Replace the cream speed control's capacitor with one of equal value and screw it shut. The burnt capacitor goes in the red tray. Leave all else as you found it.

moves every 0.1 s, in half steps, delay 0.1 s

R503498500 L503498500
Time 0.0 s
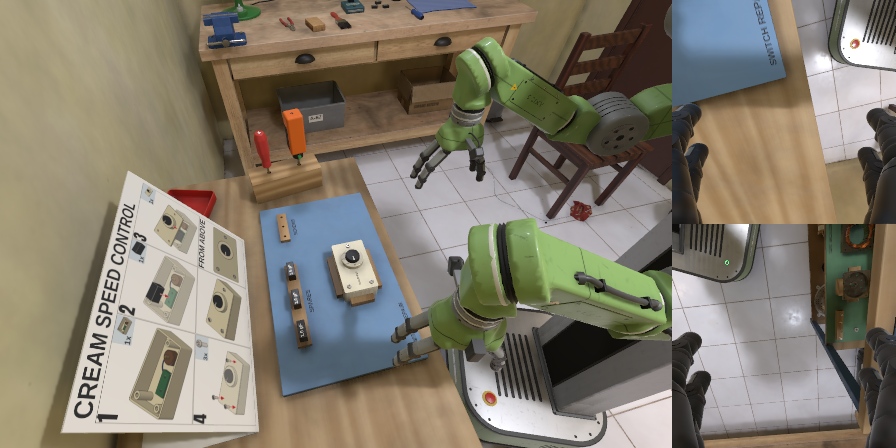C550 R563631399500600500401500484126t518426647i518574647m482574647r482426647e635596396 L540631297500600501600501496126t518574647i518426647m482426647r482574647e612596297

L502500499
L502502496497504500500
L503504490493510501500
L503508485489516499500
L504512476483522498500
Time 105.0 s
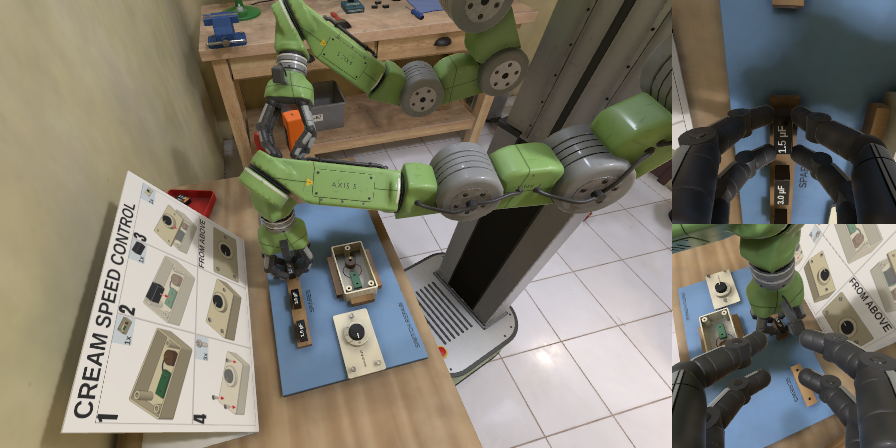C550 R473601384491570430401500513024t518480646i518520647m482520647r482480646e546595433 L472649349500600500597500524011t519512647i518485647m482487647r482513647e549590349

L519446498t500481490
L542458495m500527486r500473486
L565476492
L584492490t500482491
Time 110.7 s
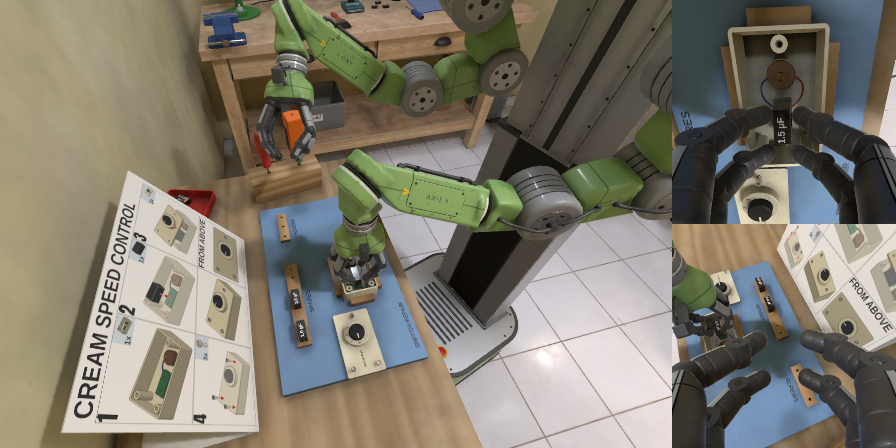C550 R473601384491570430401500513024t518480646i518520647m482520647r482480646e545595433 L508647345500600499598500518015t519514647i518483647m482485647r482516646e583601348

Li500499500
Lt500502500
L502500499
hold
hold
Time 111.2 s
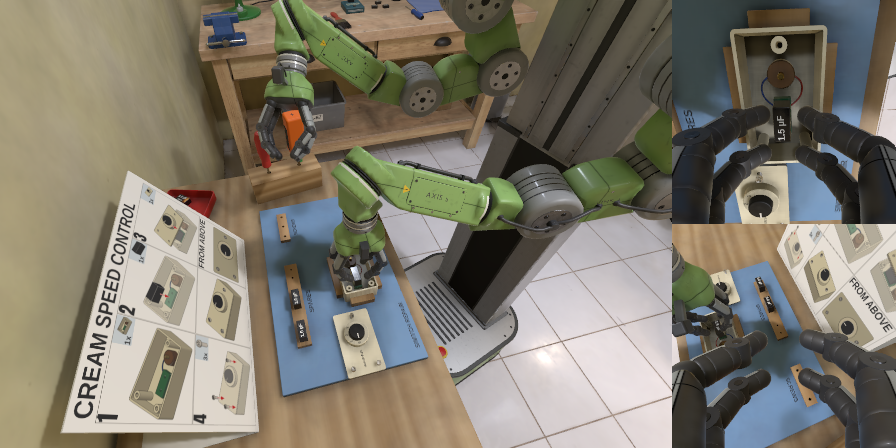C550 R473601384491570430401500513024t518480646i518520647m482520647r482480646e545595433 L508647345500600500598500518021t519518647i518481647m482482647r482518647e583600348

L500500500
hold
hold
hold
L503500500501494502500t500495500i500506500m500506500r500495500
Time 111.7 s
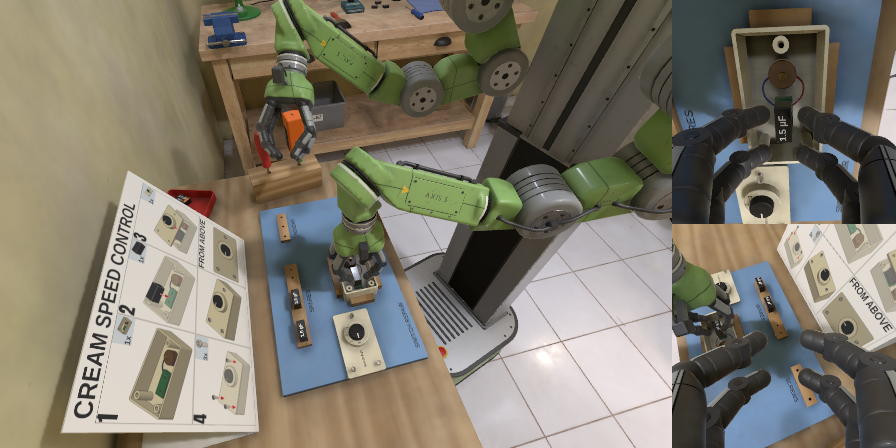C550 R473601384491570430401500513024t518480646i518520647m482520647r482480646e545595433 L508647345500600500598500518021t519518647i518481647m482482647r482518647e583600348

L501500502501486502500
L501502502t500495500i500506500m500506500r500495500
L501502502500496500500t500495500i500506500m500506500r500495500
L503504500t500495500i500506500m500506500r500495500
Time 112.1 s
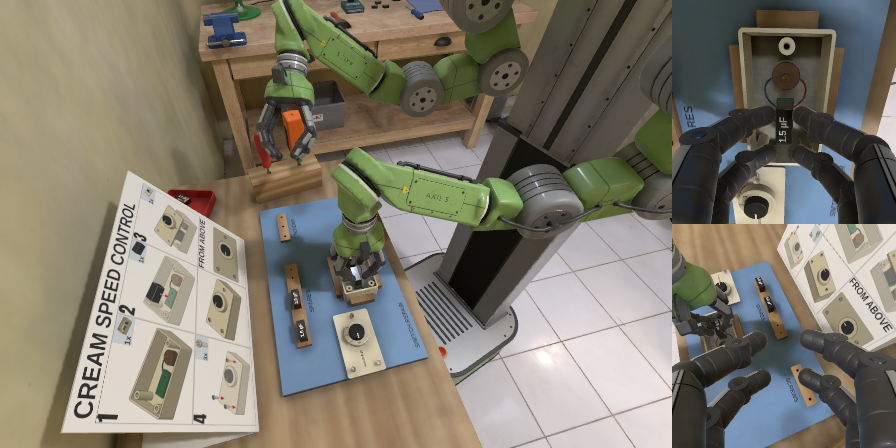C550 R473601384491570430401500513024t518480646i518520647m482520647r482480646e545595433 L507647345500600500597500524011t519513647i518486647m482487647r482514647e583600348

Lt500495500i500506500m500506500r500495500
Lt500495500i500506500m500506500r500495500
Lt500495500i500505499m500504499r500495500
Lt500497499i500506498m500506498r500495498
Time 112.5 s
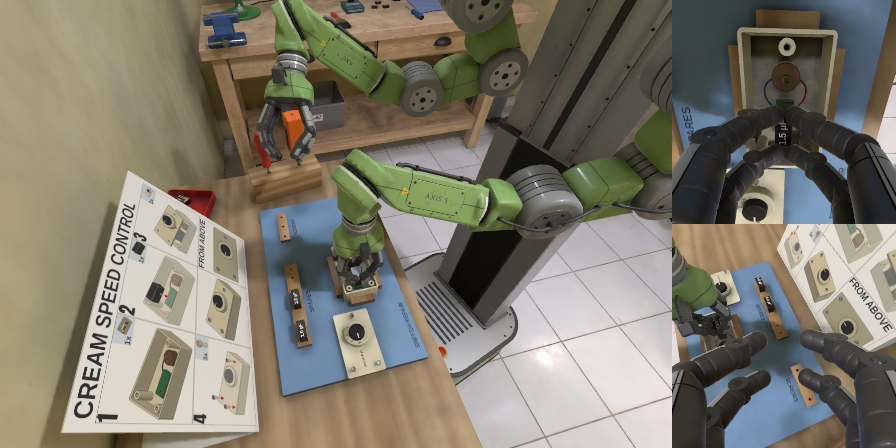C550 R473601384491570430401500513024t518480646i518520647m482520647r482480646e545595433 L507648345500600500597500524000t519507647i518492647m482493647r482509647e583601348

Lt500490496i500515493m500515493r500486494
Lt500484492i500524487m500523487r500477488
L502500499t500480489i500529482m500528482r500472483
L502504499t500481489i500528483m500527483r500473484
L503508500t500482490m500526484
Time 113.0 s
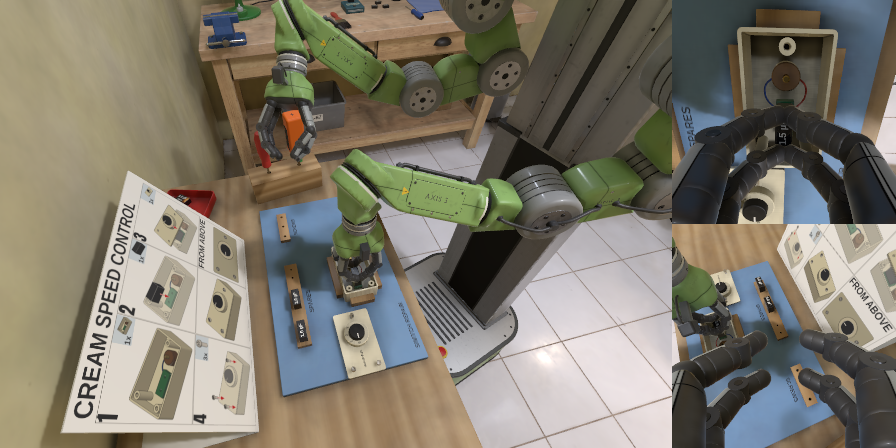C550 R473601384491570430401500513024t518480646i518520647m482520647r482480646e545595433 L507648345500600500597500524000t519505646i518495647m482496646r482506646e583601348

L503508500t500482489i500528483m500527483r500473484
L503512500
L503514500
L503516500
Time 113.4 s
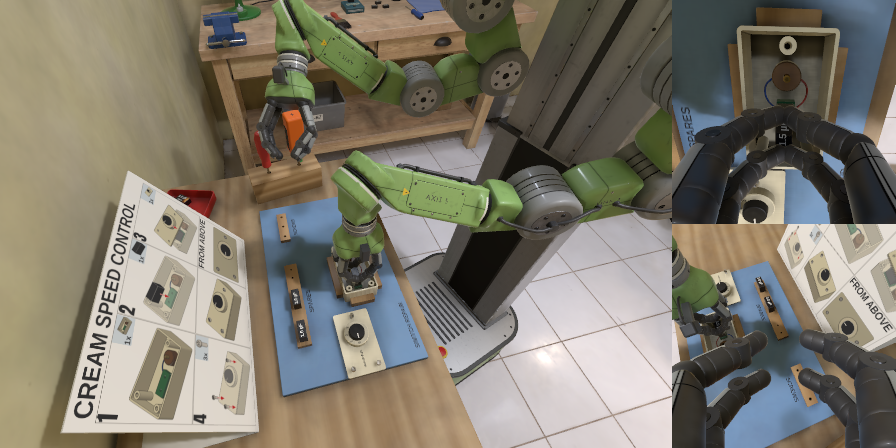C550 R473601384491570430401500513024t518480646i518520647m482520647r482480646e545595433 L507648345499600500597501524000t519504646i518495647m482496646r482506646e583601348

hold
hold
L503516500
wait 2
L503504500
L503492500
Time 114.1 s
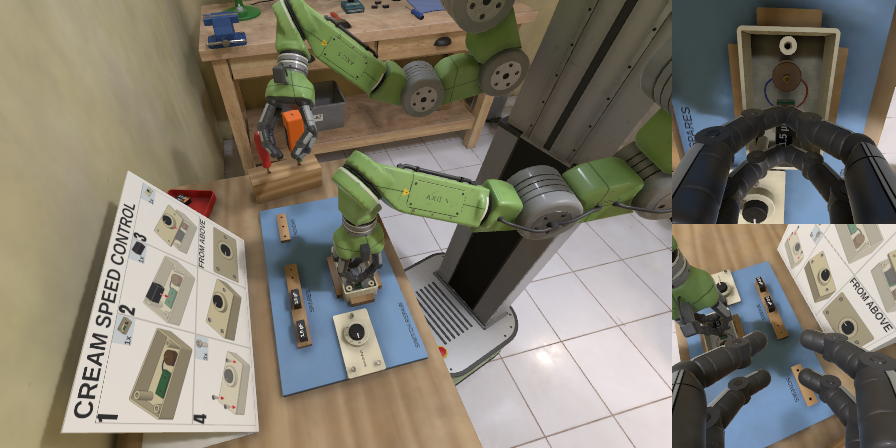C550 R473601384491570430401500513024t518480646i518520647m482520647r482480646e545595433 L507648345499600500597501524000t519505646i518495646m482496646r482506646e583601347

L503478500i500528483e497494500
L503464500e494488499
L504462502
L504466502
